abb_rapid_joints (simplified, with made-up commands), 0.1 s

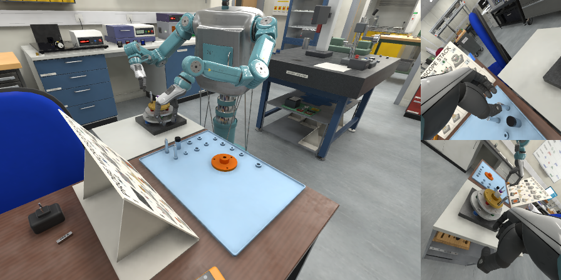R joints 26 43 -11 110 70 -82 -32, 461 -260 114, 0 1 -100, 53 85 0, 30, tips 16 16 107, 16 78 108, 6 44 74. L joints 65 19 -45 72 40 -69 13, 662 130 138, 1 0 -100, -93 37 -1, 25, tips 15 -27 124, 24 -67 125, 7 -67 125. Torso joints 267. Base. Camera 1172 682 514, -70 -48 -53, -58 81 3
T_ROB_R: MoveAbsJ [25.7,42.9,-10.8,110.0,69.6,-81.6,-32.3], v10, fine, tool0;
T_ROB_R: g_MoveTo 29.5;
T_ROB_R: Set_thumb [15.8,16.2,106.9];
T_ROB_R: Set_index [16.1,77.9,107.6];
T_ROB_R: Set_middle [6.1,43.7,74.3];
T_ROB_L: MoveAbsJ [65.1,18.6,-45.5,71.6,39.5,-68.9,12.9], v10, fine, tool0;
T_ROB_L: g_MoveTo 24.7;
T_ROB_L: Set_thumb [15.1,-27.2,124.4];
T_ROB_L: Set_index [24.1,-67.0,125.0];
T_ROB_L: Set_middle [6.8,-66.9,125.1];
Set_torso [267.2];
Set_base [0.0,0.0,0.0];

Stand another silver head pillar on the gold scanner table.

T_ROB_R: MoveAbsJ [25.7,42.9,-10.8,109.9,69.6,-81.6,-32.3], v10, fine, tool0;
T_ROB_R: g_MoveTo 29.8;
T_ROB_R: Set_thumb [15.7,16.2,106.9];
T_ROB_R: Set_index [16.1,77.8,107.7];
T_ROB_R: Set_middle [6.2,43.7,74.4];
T_ROB_L: MoveAbsJ [66.0,19.8,-45.9,66.2,40.3,-65.3,12.3], v300, fine, tool0;
T_ROB_L: g_MoveTo 24.9;
T_ROB_L: Set_thumb [15.3,-27.0,124.4];
T_ROB_L: Set_index [24.0,-67.1,124.9];
T_ROB_L: Set_middle [6.8,-67.0,125.1];
